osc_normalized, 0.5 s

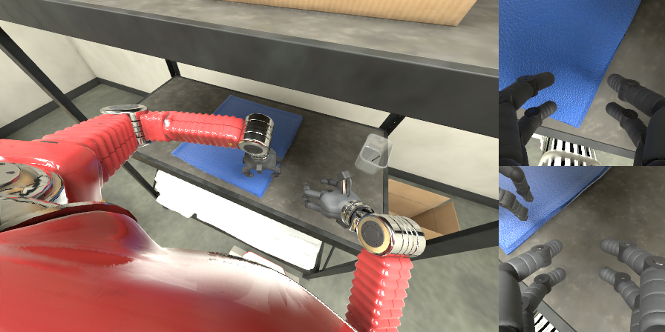R 399 -50 961, 59 47 -65, 62 -79 -1, 40, tips 18 -28 147, 18 28 147, -18 27 147, -18 -27 147. L 416 132 930, 27 -1 -96, 33 -94 11, 55, tips 18 34 146, 18 -37 146, -18 -37 147, -18 37 146. Head 25 54. Camera 85 30 1436, 53 24 -81, 42 -91 0

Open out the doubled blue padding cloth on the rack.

[0.000, 0.000, 0.000, 0.000, 0.000, 0.000, 0.36, 0.000, 0.000, 0.000, 0.000, 0.000, 0.000, 0.000, 0.000, 0.000, 0.000, 0.000, 0.000, -0.177, -0.006, -0.105, 0.146, -0.095, -0.477, 0.36, 0.000, -0.027, 0.000, 0.000, 0.042, 0.000, 0.000, 0.042, 0.000, 0.000, -0.043, 0.000, 0.000, 0.000]
